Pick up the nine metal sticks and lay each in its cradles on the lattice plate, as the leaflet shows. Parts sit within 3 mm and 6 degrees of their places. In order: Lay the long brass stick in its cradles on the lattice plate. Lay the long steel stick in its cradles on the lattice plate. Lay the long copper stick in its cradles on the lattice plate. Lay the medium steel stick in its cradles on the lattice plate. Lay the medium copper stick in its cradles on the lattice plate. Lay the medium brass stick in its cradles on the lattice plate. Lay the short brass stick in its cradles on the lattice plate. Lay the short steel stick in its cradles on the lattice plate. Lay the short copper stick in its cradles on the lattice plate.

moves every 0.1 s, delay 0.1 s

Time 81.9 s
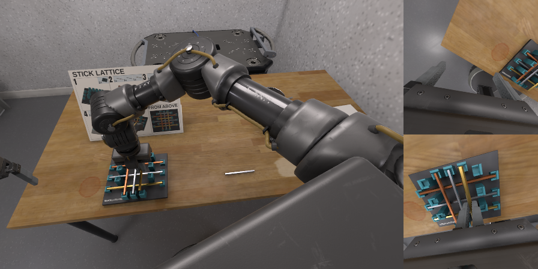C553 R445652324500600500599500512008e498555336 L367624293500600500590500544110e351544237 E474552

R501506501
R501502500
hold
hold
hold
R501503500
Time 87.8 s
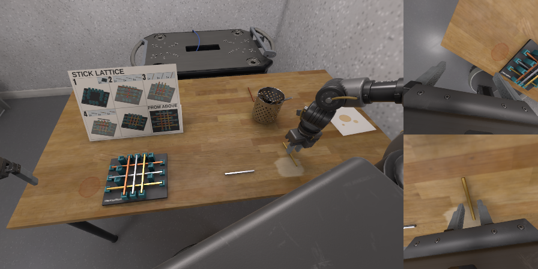C553 R594661352500600500597500523030e631554319 L367624293500600500590500544110e351544237 E474552

R498513499
R499511500500500500492
R500508500
R500505500
hold
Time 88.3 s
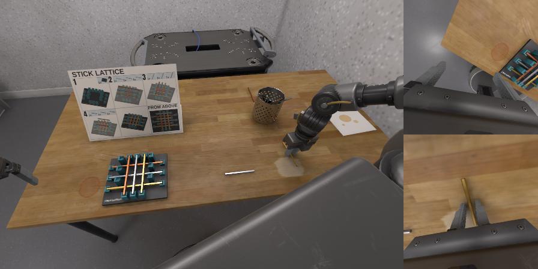C553 R594666351500600500597500523022e629556322 L367624293500600500590500544110e351544237 E474552

hold
hold
R500500500500501500478
hold
R500500500500500500500
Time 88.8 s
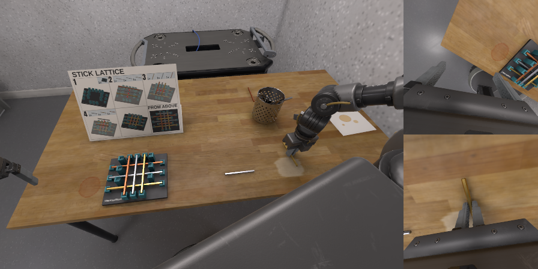C553 R594667352500600500598500522008e629556322 L367624293500600500590500544110e351544237 E474552

hold
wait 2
R500494500
R499487500
R495474500500499500500
R490465498500498500500
